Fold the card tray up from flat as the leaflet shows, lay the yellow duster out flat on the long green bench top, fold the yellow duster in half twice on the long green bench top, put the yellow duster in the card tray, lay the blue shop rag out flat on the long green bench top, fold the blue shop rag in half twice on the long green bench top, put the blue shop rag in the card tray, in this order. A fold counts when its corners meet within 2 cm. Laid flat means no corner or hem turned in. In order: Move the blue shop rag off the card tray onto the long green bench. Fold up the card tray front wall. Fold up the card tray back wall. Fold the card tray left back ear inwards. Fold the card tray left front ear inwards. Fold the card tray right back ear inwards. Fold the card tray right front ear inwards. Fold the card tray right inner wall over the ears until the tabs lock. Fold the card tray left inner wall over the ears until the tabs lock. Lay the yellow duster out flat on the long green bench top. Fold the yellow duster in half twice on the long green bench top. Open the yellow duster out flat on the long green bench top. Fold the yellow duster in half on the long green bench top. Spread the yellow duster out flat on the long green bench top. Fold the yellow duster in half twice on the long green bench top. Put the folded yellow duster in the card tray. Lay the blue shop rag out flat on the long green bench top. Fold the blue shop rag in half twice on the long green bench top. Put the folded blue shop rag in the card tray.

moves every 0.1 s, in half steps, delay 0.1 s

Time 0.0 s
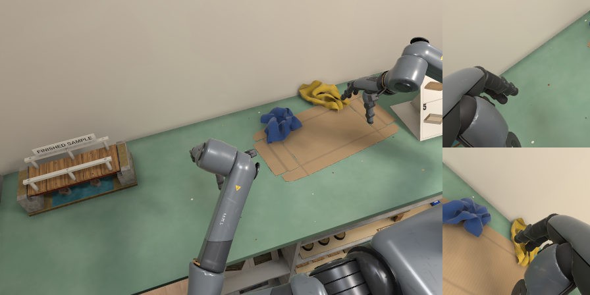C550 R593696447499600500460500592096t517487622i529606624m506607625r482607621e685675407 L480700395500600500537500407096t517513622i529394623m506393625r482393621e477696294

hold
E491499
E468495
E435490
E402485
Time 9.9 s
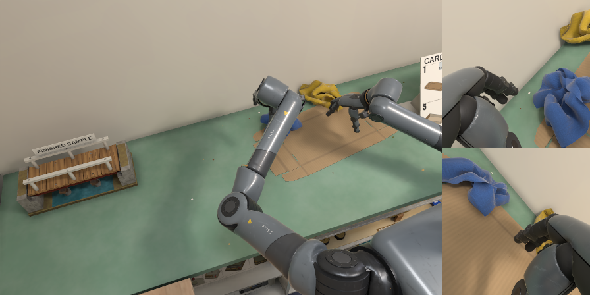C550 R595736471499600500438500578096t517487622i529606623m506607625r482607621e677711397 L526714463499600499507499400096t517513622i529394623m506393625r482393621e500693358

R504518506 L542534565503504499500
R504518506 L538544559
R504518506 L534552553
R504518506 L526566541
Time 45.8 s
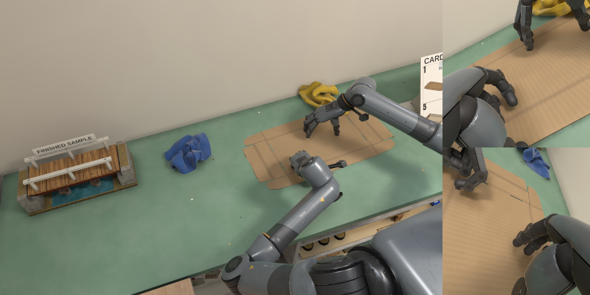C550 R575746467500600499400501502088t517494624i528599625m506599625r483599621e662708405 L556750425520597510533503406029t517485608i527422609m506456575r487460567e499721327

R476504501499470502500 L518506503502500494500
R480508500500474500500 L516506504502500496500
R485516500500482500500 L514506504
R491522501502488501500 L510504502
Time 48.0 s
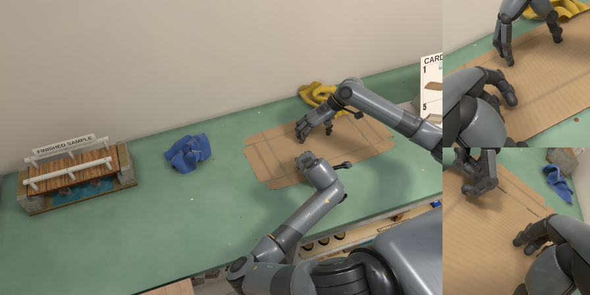C550 R569750467497600500403498477090t517492622i528599625m506598624r483599621e651705409 L561751425523597511533503405029t517485608i527422609m506456575r487460567e502723328

Rt501506502
Rm500504501
Rt501506501
Rm500504501 L498504506
Rt501506501
R500528500 L498506506499500497500
Rm500504502 L498508506
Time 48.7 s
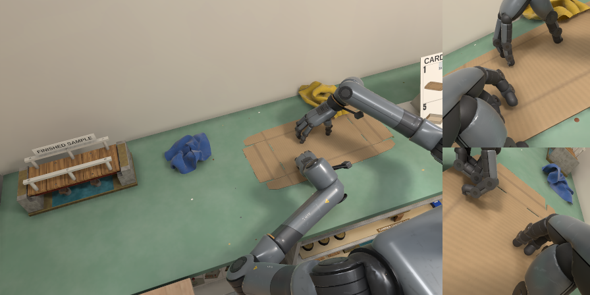C550 R569750467498600501403498477089t517493623i528599625m506599624r483599621e651705409 L561752425523597511533503405029t517485608i527422609m506456575r487460567e502723328

L498508506498500499500
Rt501507502 L498508506
L498508506
hold
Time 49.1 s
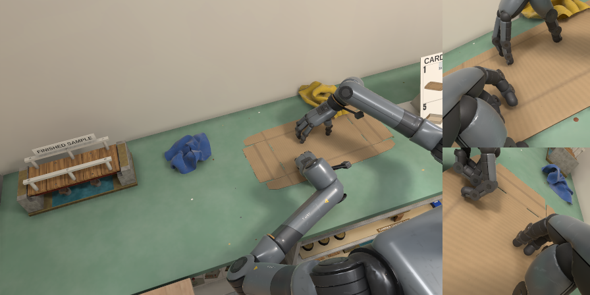C550 R570750467497600501403497477089t517494623i528599625m506599625r483599621e652705409 L562752426524597511532503405029t517485608i527422609m506456575r487460567e502723328

Rm500505501 L498508504
Rt501506501 L498508506e495496502
Rm500505500 L498508506
L496506505
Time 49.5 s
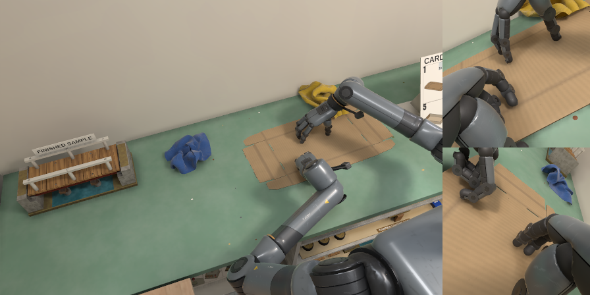C550 R570750467497600501403497477088t517494624i528599625m506599625r483599621e652705409 L562753426524597511533503405029t517485608i527422609m506456575r487460567e502723328

L496506505
L498508506
Rt501506501
L498504506
hold
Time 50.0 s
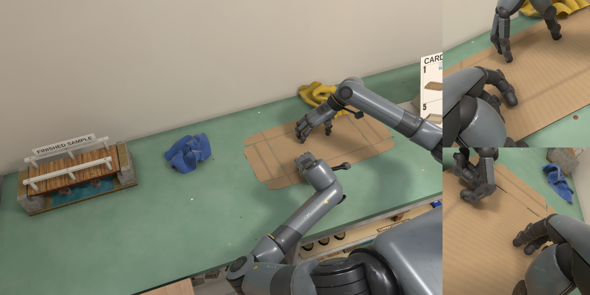C550 R570750467498600501403498477088t517494624i528599625m506599624r483599621e652705409 L562754426524597511533502405029t517485608i527422609m506456575r487460567e502723328

hold
hold
Lt499501500
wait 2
L496506505
L495506507
L494506508
Rm500504501 L496506509
L496508509t500501500
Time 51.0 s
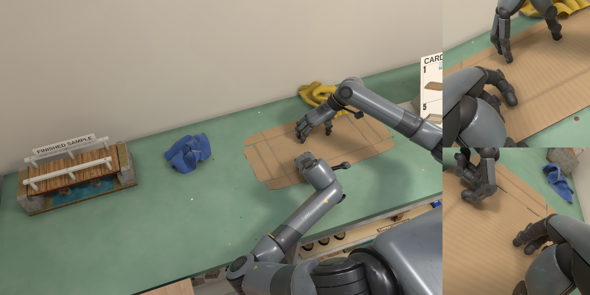C550 R570750467498600501403498477088t517494624i528599625m506600624r483599621e652705409 L561754426524597511533502405030t517485608i527422609m506456575r487460567e502723329

L496508509
L496506509
L496506509
L496508509
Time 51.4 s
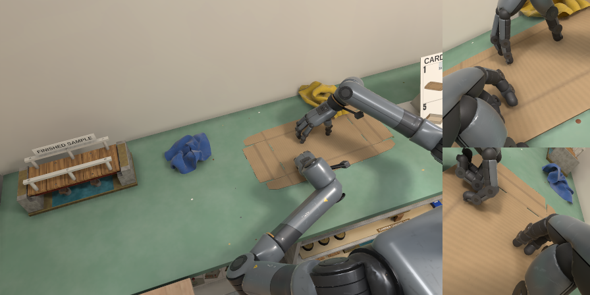C550 R570750467498600501403498477088t517494624i528599625m506599624r483599621e652705409 L561754427524597511532502405030t517486608i527422609m506456575r487460567e502723329

L494508508
Rt502506501 L494508508
L494506508t499500500
L496508509t499499500
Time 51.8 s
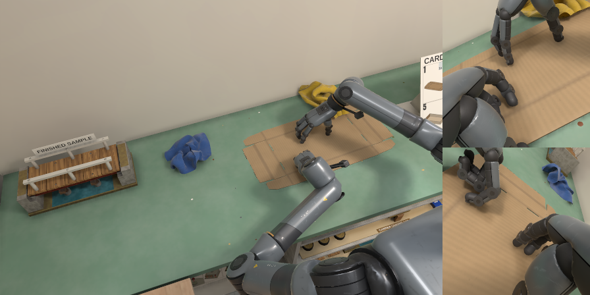C550 R570750467498600501403498477088t517494623i528599625m506599624r483599621e652705409 L561754428524596511532502405031t518486608i527422609m506456575r487460567e502723329

L496508509
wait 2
L494508508
L494508510t500498500
L493506512
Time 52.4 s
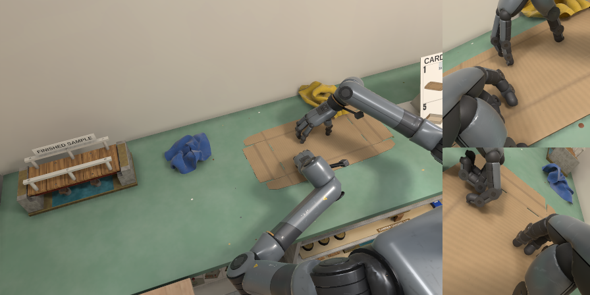C550 R570750467498600501403498477089t517494623i528599625m506600624r483599621e651705409 L561754428524596511532502405031t517486608i527422609m506456575r487460567e502723330

Rt502506502 L493508512
Rm500503501 L492508514t500497499
hold
L495506513
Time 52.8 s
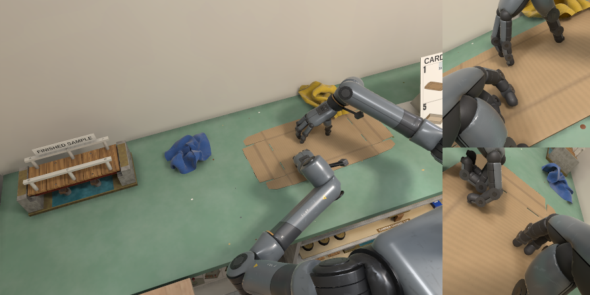C550 R570750467498600501403498477088t517495624i528599625m506600625r483599621e651705409 L560753428524597510532502405031t517487609i527422609m506456575r487460567e502722330

R498530499t502505501 L495506513500500500500t500496498
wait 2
L497504507500500500500t500496498
L496502509t500495498
Rt502505500 L495500513
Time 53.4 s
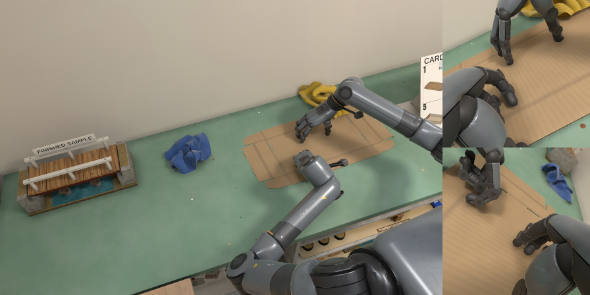C550 R569750467498600501403498477088t517495624i528599625m506599625r483599621e651705409 L561754428524597510532502405030t517485608i527422609m506456575r487460567e502722330

L494498515
L495496513
L495494513t501496498
Rt502505501 Lt502497498
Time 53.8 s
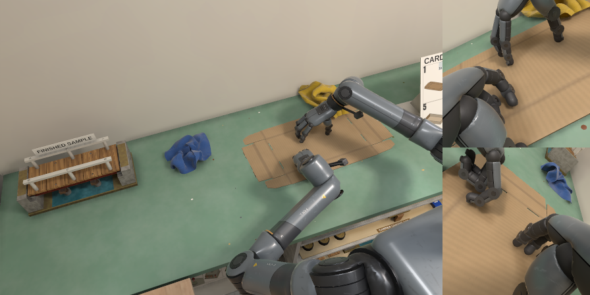C550 R569750468498600501403498477089t517494623i528599625m506600624r483599621e651705409 L560753429524597510532502405030t516485609i527422609m506456575r487460567e502722330

L495494511
Rm500502501 L495494511t502496497
Rt502505502 L495494513
L496494514t502497497
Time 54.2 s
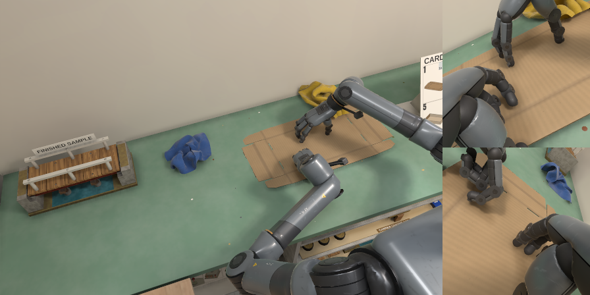C550 R569750468498600501403498477089t517494623i528599625m506600624r483599621e651705409 L560752429524597510532502405030t516485609i527422609m506456575r487460567e502722330

L496494514
hold
Lt503497497
hold
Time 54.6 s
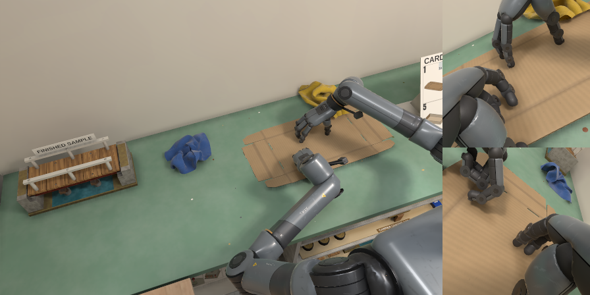C550 R569750468498600501403498478088t517495624i528599625m506600625r483599621e651705409 L560752429524597510531502405029t517485608i527422609m506456575r487460567e502722331

Rt501504501
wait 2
L496494514
Rm500502501 L496490514
L496488514t502498496
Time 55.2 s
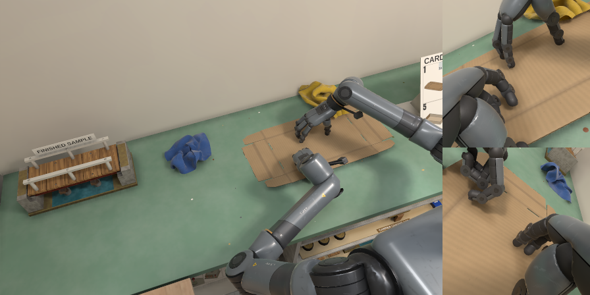C550 R569750468498600501403498478088t517495624i528599625m506599625r483599621e651705409 L560751429524597510531502405029t517485608i527422609m506456575r487460567e501722331

L496488516
Rt502504500 L498488516
L496488516
Rt502504500 L496490516
